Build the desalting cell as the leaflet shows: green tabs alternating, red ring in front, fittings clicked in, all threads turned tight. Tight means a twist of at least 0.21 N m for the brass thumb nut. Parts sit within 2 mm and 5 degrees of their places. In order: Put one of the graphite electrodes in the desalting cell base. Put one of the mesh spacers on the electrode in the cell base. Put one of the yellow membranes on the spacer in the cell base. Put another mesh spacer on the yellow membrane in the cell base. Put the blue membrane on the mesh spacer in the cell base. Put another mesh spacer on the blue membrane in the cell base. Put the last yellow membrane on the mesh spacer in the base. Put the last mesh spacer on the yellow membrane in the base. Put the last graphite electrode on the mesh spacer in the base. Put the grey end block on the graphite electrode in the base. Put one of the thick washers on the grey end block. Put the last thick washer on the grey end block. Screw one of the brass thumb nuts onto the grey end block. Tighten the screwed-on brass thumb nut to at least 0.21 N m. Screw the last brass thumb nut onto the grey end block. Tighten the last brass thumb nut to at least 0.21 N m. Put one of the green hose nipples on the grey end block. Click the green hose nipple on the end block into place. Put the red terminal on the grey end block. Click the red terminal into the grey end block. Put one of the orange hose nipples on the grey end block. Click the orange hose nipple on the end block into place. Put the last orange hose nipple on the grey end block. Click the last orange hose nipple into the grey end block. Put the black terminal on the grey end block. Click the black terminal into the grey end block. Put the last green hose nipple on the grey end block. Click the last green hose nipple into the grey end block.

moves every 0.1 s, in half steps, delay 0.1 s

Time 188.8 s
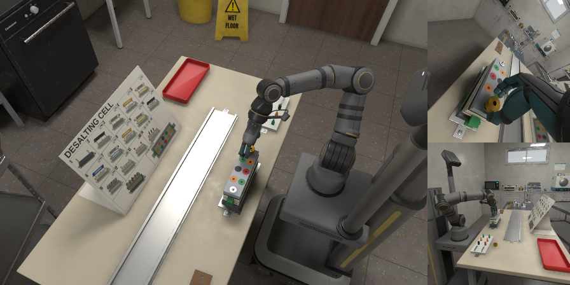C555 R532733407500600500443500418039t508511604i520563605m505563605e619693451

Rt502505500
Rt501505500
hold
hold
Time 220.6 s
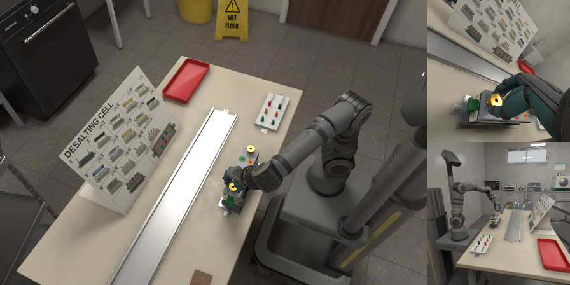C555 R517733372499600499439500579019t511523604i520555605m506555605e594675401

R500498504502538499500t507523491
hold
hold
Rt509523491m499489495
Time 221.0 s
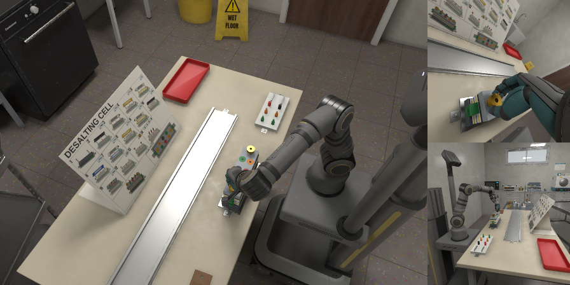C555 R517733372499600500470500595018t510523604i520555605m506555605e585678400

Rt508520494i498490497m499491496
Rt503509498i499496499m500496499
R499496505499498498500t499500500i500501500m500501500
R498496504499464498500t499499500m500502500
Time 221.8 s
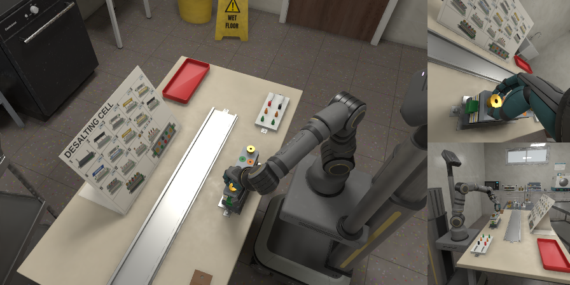C555 R517733372501600500439501579024t510520604i520557605m505557605e596675401

R499498503500366500500t502496500i500504500
R498496501498368501500t502498501m500502500
R497496502497370502500e527502542
R497496502498372504500t501500500e495500554
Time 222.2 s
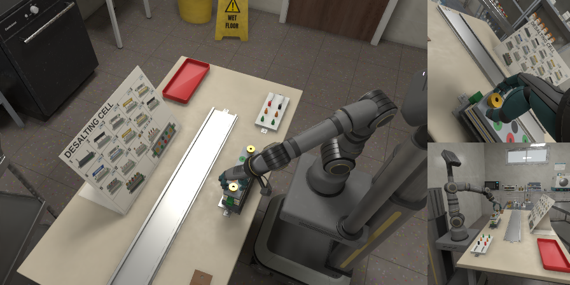C555 R517733372502600501402501521033t511516604i520562605m505562605e614674402

R498498501497374502500
R498498501498398501500
R497498499497438502500
hold
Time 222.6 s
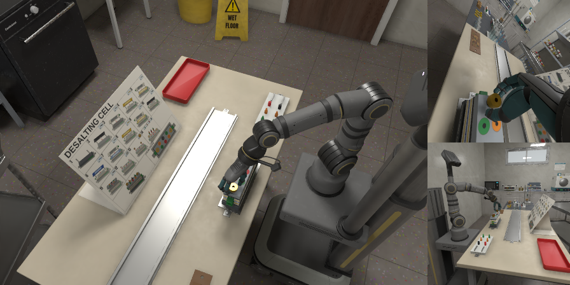C555 R517733372500600501418501443034t512516604i520562605m505563605e611674409

R500500500
hold
hold
R499502503t500504500i500495500m500495500
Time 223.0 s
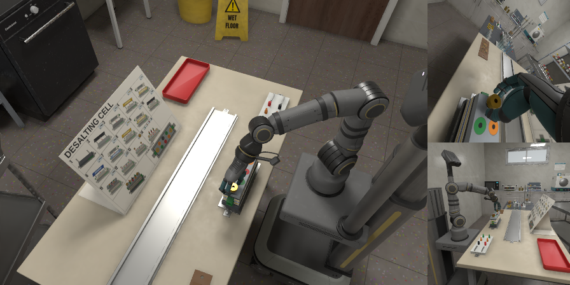C555 R517733372499600500425499434034t512516604i520562605m505563605e610674409

R499502503502500499500
Ri500495500m500495500
Rt500504500i500495500m500495500
Ri500495500m500495500
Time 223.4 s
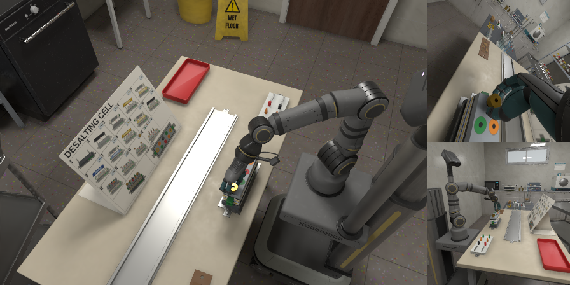C555 R517733372500600500425500434026t512519604i520558605m505558605e610674409

Rt500503500i500495500m500495500
Ri499498499m500498499
R501500502499506498500t501513497i499494498m500494497
R499500503499538498500t502521493i498490496m499491495
R500500504500576500500t503523492i498489496m499489495
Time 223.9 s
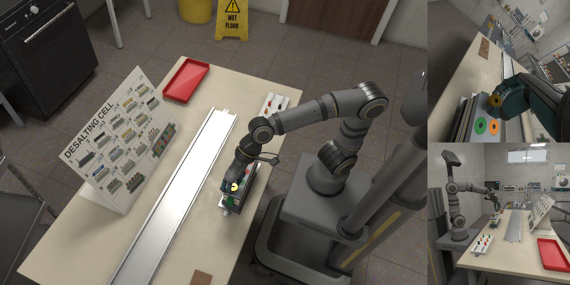C555 R517733372500600500424500436020t512522604i520555605m506555605e610674409

R499500503500596500500t503523492i498488496m499488495
R499498503499598503500
R498498504499594503500t505521493m500487495
R498498504499592503500
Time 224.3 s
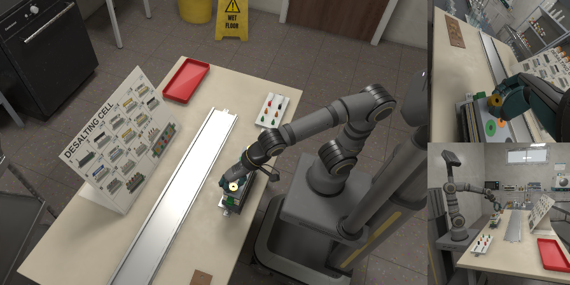C555 R517733372500600500401501483018t509523604i521554605m505555605e614674407

R499498505500592500500
R499498505500590500500t509522493
R499498505500570500500
R498498501499540503500
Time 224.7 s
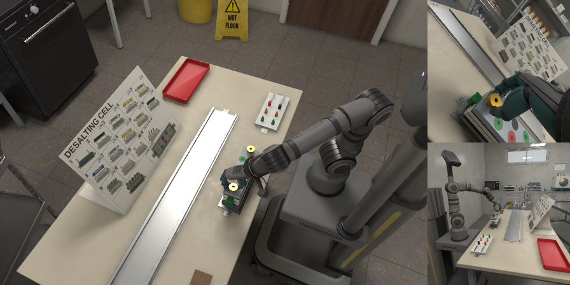C555 R517733372501600500405501530017t508524603i521554605m506553604e611674403

Rt512522492i497488496m499490496
hold
hold
Rt513520493i498490496m499491496
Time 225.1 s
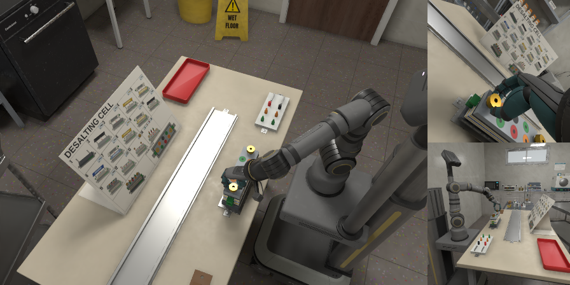C555 R517733372499600500411499546016t506524603i520553605m506553605e608674402

Rt506509498i499495499m500496499
Rt500499500i501500500m501500500
Rt500499500i500501500m500501500
Rt501499500i500502500m500502500
Rt501498500i499503500m500502500
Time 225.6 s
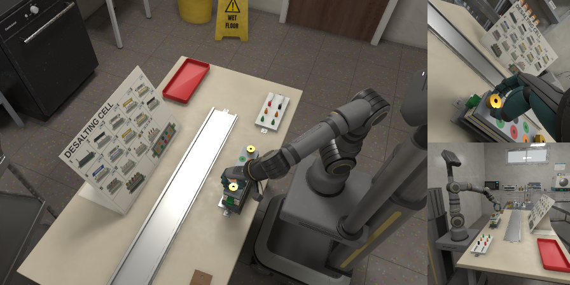C555 R516733372499600500411499546020t505521603i521555605m506555605e608674402

Rt501497500i500504500m500504500
Rt504494501i500506500m500507500
Rt506495501i500505500
Rt505497501i499504500
Rt504499500
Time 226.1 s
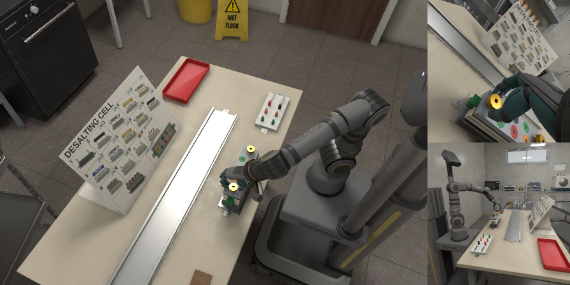C555 R516733372499600500411500546029t507518604i521559605m506560605e608674402

R502480508t502500500
R506454518
R517448545500498500500
R530464582499494498500
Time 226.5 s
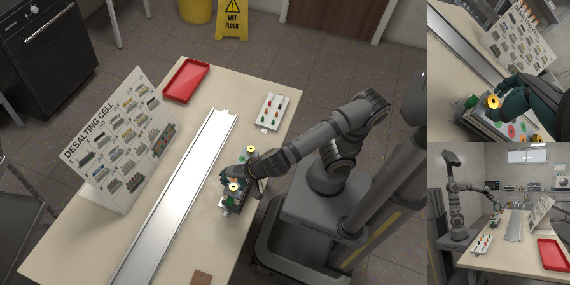C555 R517730373499600500411499546034t512516604i520562605m506562605e610674402

R540484611499492498500
R545494624500492500500
R546498626500492500500
R546500626500492500500
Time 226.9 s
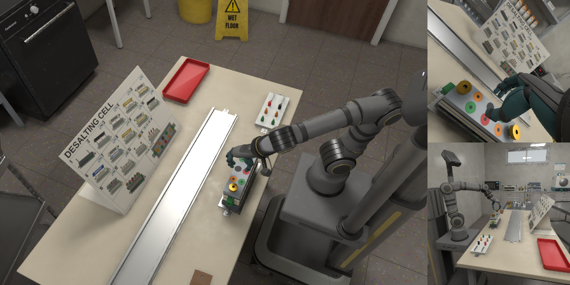C555 R522726386500600500410500543034t512516604i520562605m506562605e623676404

R546500626502492499500
R546500626502492499500e555524523
R546500626502492499500e547522526
R545500624e540522525
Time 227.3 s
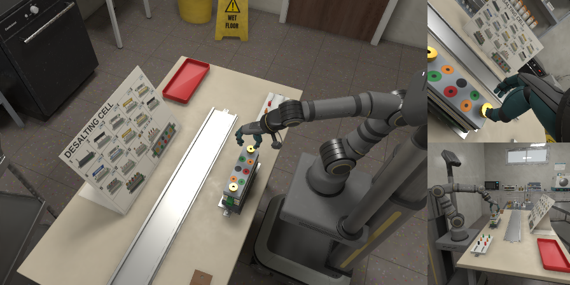C555 R531726411499600500407499538034t512516604i520562605m506562605e635680408

R545500624502494499500e536524534
R546500626502492499500e530524540
R543504625502492499500e524520532
R543508625502492499500e516514523
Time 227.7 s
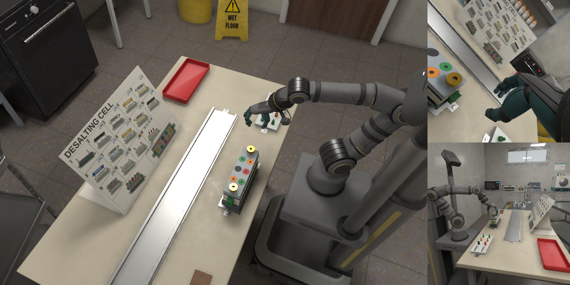C555 R539726432499600500406499533034t512516604i520562605m506562605e642684413

R541522617502492499500e510512522
R539538609502492499500e508512525
R530564587502492499500
R522584566502492499500
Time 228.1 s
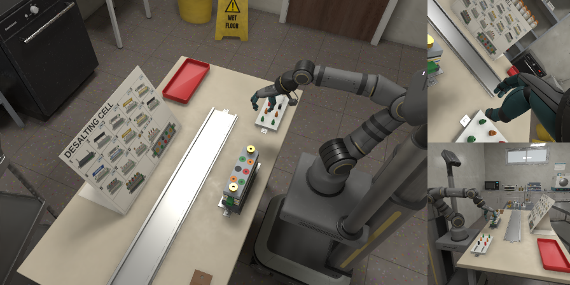C555 R546729453499600500404500528034t512516604i520562605m506562605e645687418

R513588539500492500500
R507580519
R501556506
R500530500
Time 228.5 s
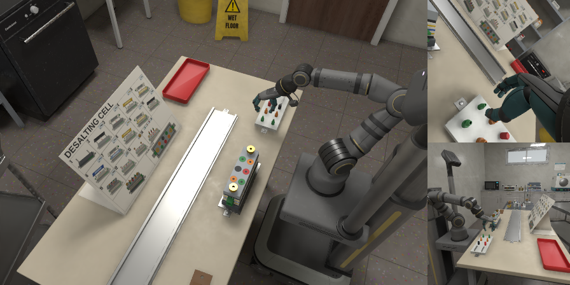C555 R550743461499600499403499524034t512516604i520562605m506562605e645688422

R500510500502500499500
hold
R498500501
hold
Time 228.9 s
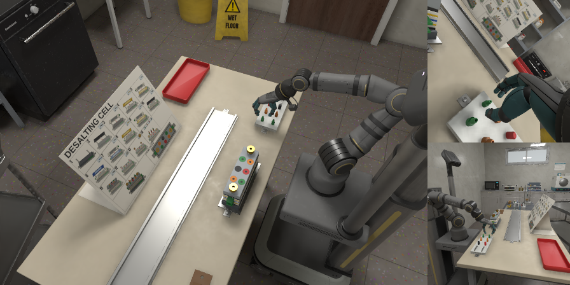C555 R550747461500600500403500523034t512516604i520562605m506562605e644688422

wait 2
R497516499t500501500m500499500
R497532499t500507500i500494500m500494500
R497538499t500512500i500489500m500488500
R497532499t500512500i500489500m500488500
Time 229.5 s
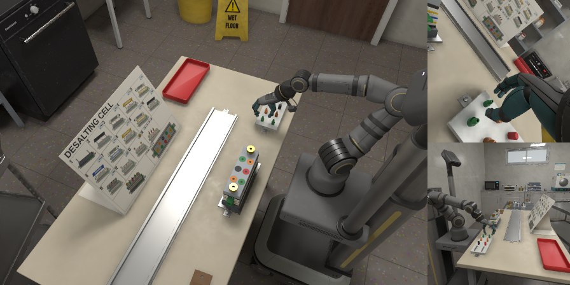C555 R550748461500600500403500523033t512516604i520562605m506562605e644688422

R497520499t500506500i500494500m500495500
R498512501t501504499m499498499
Rt500501500i500498500m500498500
Rt500499500i500499500m500499500
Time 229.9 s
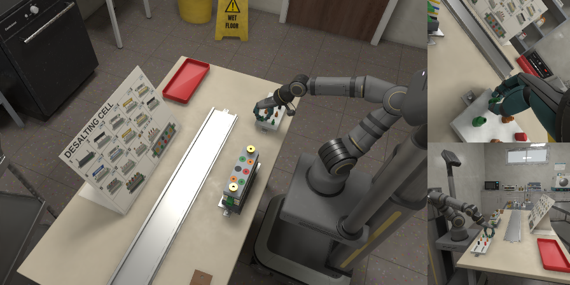C555 R549754461500600500403500523011t513528604i520551605m506551605e643687423

Rt500503499i500498499m500498499
Rt501509498i499496499m500496499
Rm500496499
Ri499496499
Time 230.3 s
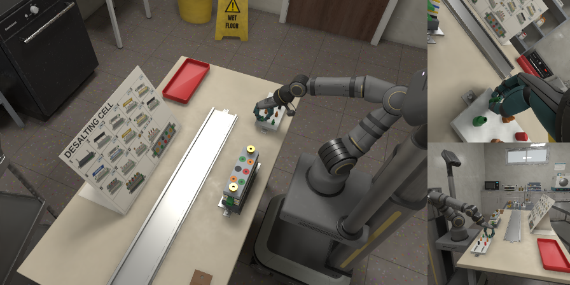C555 R549754461500600500403500523008t513528604i520550605m505549604e643687423

R498494501i500495499m499496499
R498486501t500508497i500494498m499495498
R498460501
R499432498
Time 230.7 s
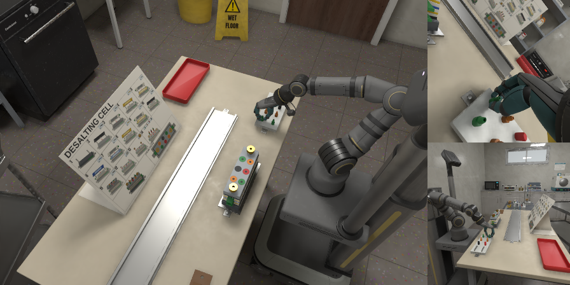C555 R549753461500600500403500523006t513530604i520549605m505548605e643687423

R498402497e513508495
R496386489e511506496
R489384469
R482392446
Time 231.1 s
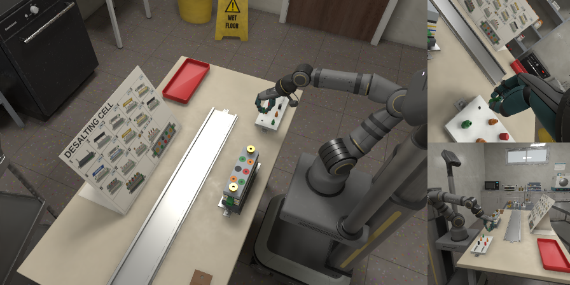C555 R549739461500600500403500524005t512530604i520548605m505548605e645688422

R473418418
R465446397e494492482
R462474383e495496499
R461490379e492496502
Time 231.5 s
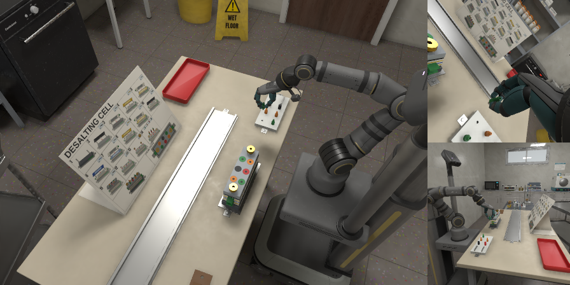C555 R546724451500600501403500524005t512530604i520548605m505548605e644687418

R460498377e486490496
R460500377
R460500377
R460500377
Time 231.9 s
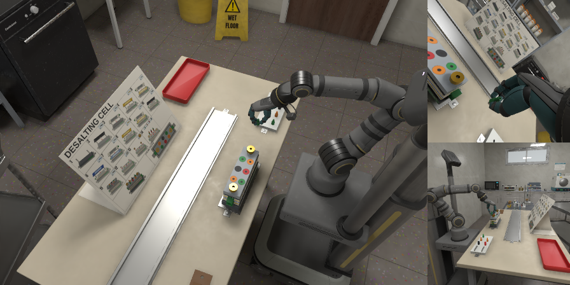C555 R539722429500600501403500524005t512530604i520548605m505548605e642685417

R460500377
R459500375
R459500375
R460502377
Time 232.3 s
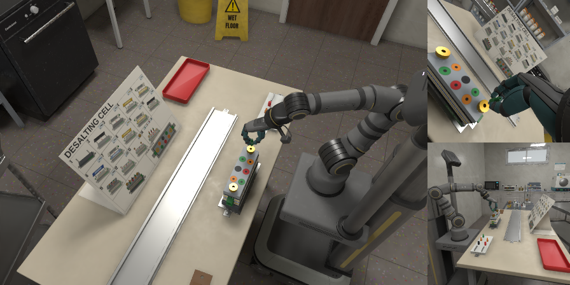C555 R532722405500600501403500524005t512530604i520548605m505548605e635681413

R462514383e438476481
R466526395
R475542426
R486550460
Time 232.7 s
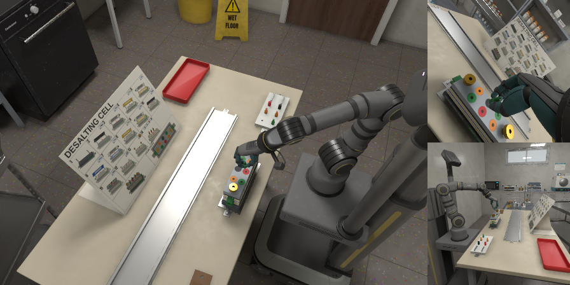C555 R525724384500600501403500524005t512530604i520548605m505548605e625676409

R495540487t502508498
hold
hold
hold
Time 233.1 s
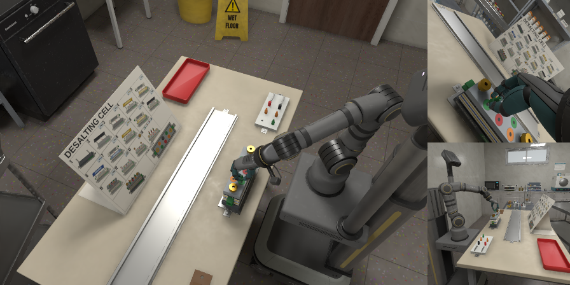C555 R524730379500600500403500524005t513530604i520548605m505548605e621675408

hold
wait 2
R502500503501500502500
R502502503503498505500
R502504503
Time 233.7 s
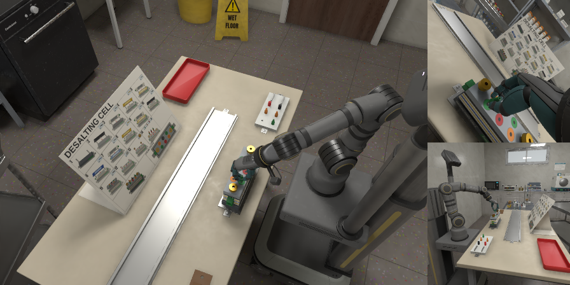C555 R524731379500600500403499524005t513530604i520548605m505547605e621676408

hold
R499504503
R499504503
R499504503
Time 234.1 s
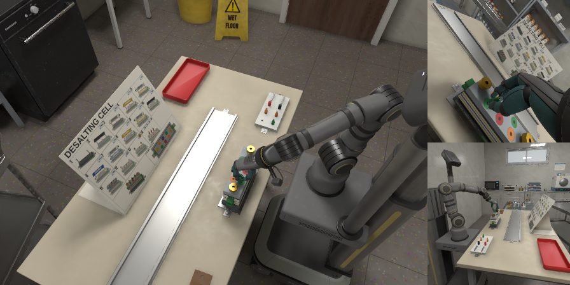C555 R524731379497600502403497523005t513530604i520548605m505547605e622676408

hold
R498502501
hold
R500502500
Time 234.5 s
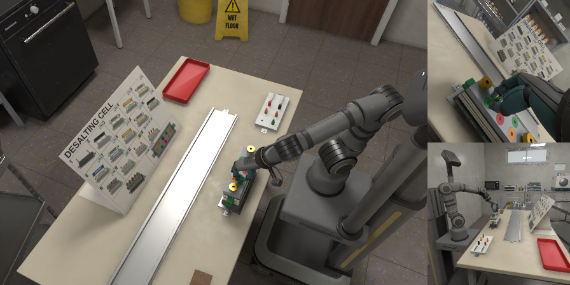C555 R524732379497600502403497523005t513530604i520548605m505547605e622676408

R501500502
Rt500508497i498495499
R500500504
R499502503
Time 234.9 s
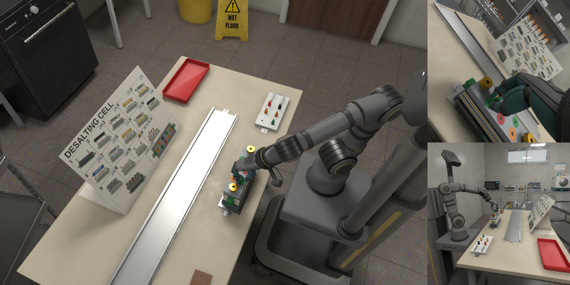C555 R524732379497600502403497523005t513530604i520548605m505547605e622676408

R499504503
hold
hold
hold
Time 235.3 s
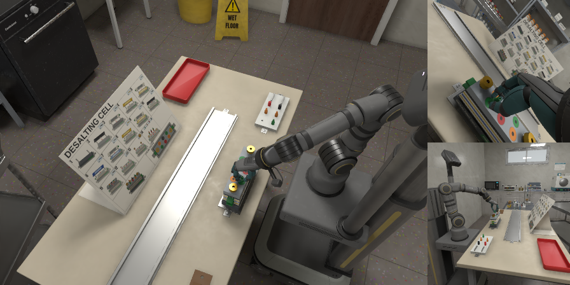C555 R524733379497600502403497523005t513530604i519548605m505547605e622676408

R498504501t500506499i499496499m500497499
R498508501t500502500i500499500m500499500
Rt500499500i500501500m500501500
R499500503i500501500m500501500
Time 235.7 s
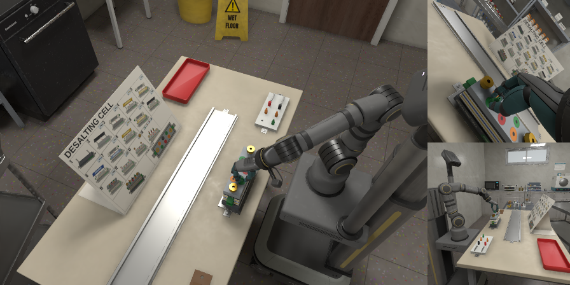C555 R524733379497600502403497523006t513529604i519549606m505548605e622676408

R499480503498500497500t500498500i500502500m500502500
R499462503497500495500t500498500i500503500m500503500
R505460501t500497500i500503500m500503500
R514470504i500503500m500503500
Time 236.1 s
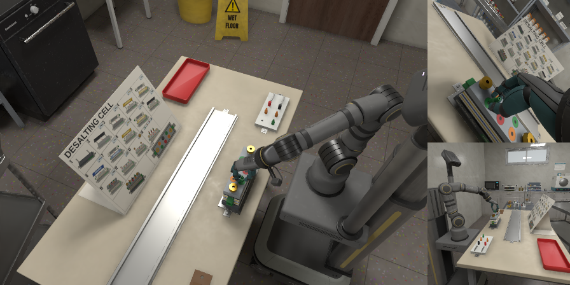C555 R524732379498600501403498523009t513528604i520551606m505549605e622676408

R519484505m500503500
R520498507
R512508505
R505516504
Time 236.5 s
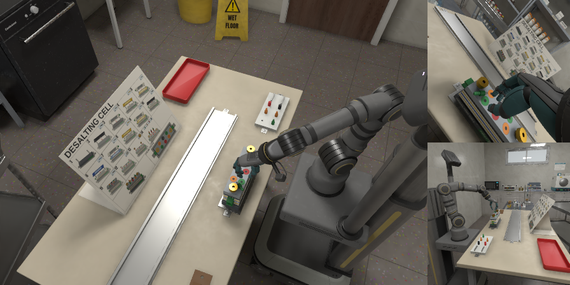C555 R527727380500600500403500523015t513525604i520554606m505553605e625676409

R501520502
R499520503
R499514503
R499506503
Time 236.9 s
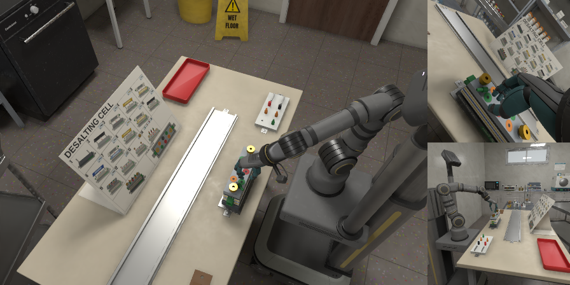C555 R528730380500600500403500523016t513525604i520554606m505554605e625677409

R500492500
R500482500
R498476501
R497478502
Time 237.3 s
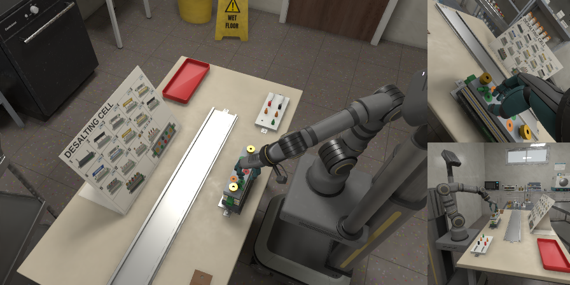C555 R528730380500600500403500523016t513525604i520554606m505554605e625677409

R484486500
R472496496
R475518496
R485538497
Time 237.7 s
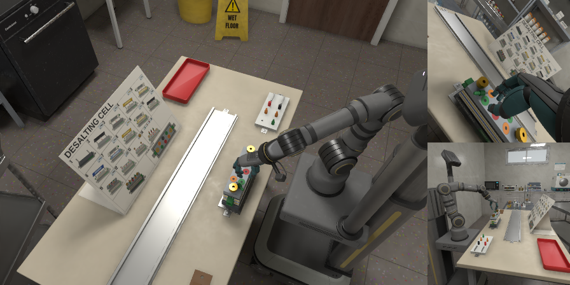C555 R526727380500600500403500523016t513525604i520554606m505554605e624676408

R497540502
R499530503
R499516503
hold
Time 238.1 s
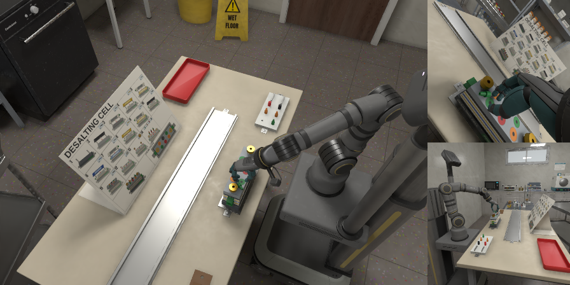C555 R524733379500600500403500523016t513525604i520554606m505554605e621676407

hold
hold
Rt500505500i500499499m500495500
Ri500499500
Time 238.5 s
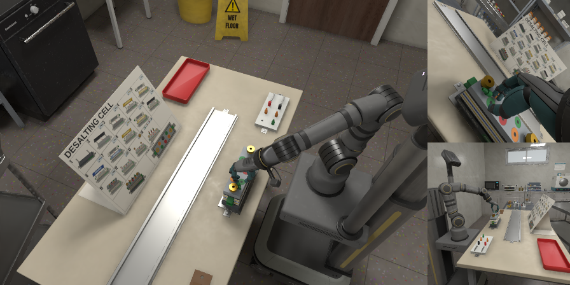C555 R524734379499600500403499523016t513525604i520554606m505554605e621675407

R501504502
R501504502t500501500i500499500m501500500
Rt500503499i500497499m500499499
Rt501504498
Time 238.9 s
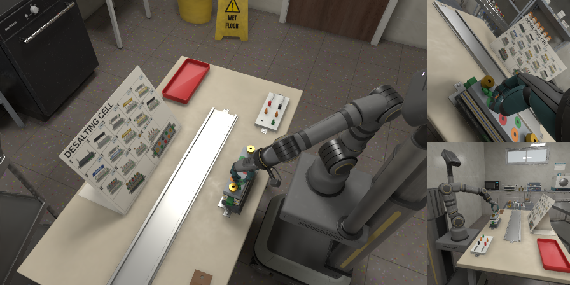C555 R524734379499600500403499523009t513530604i520554606m505549605e622676407

R500500500
R500496500
R500496500499500498500
Rt500501500i500498500m500499500
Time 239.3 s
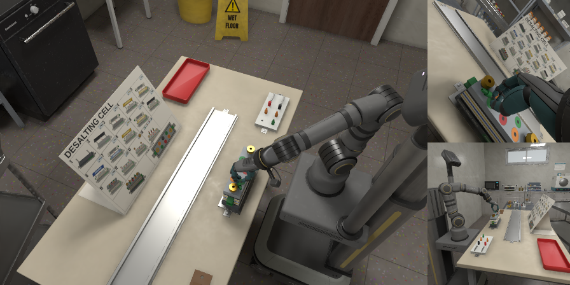C555 R524734379499600500403499523004t513533603i520552605m505549604e621676407

R499498503t500502500
Rt499495502i500500501m500500501
Rt499494502m500502501
Rt500499501i500499500m500499500
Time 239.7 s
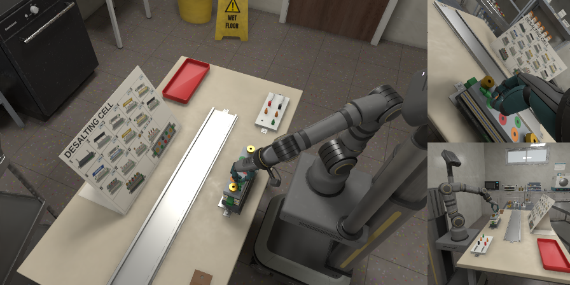C555 R524733379500600500403500523002t514535602i520550605m505548604e621676407

Rt500498501i500499500m501500500
R499492503t500501500
R499480503t500504499i500497499m500498499
R499478503t500501500i500498500m500499500
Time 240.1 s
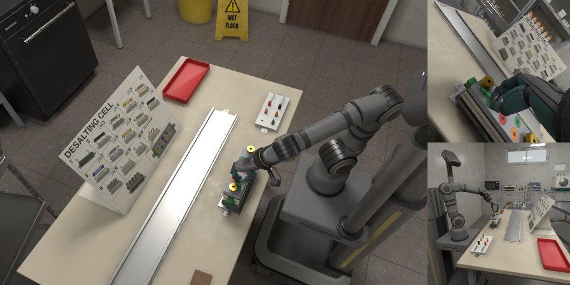C555 R524733379500600500403500523006t513530604i520550605m506548605e621676407

Rt500503500
Rt500505498i500498499m500498499
Rt500499500i500499500m500500501
hold
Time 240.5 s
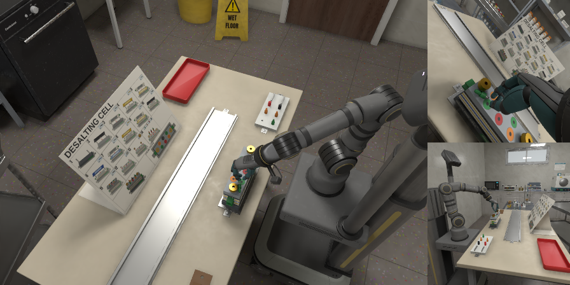C555 R524730379500600500403500523001t513534604i520548605m506547605e622676408

Rm500501501
Rt500498501
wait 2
R500502500496500509500
R502504499492500518500
